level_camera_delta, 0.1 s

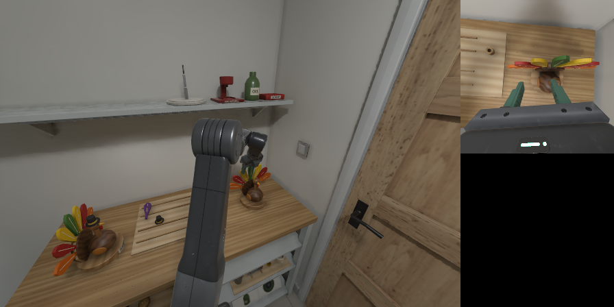R 98 447 741, -12 91 39, 86 -10 50, 55. Base. Camera 1569, 0 42 91, 100 0 0

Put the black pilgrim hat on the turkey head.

R442508487498494500495 B500500500
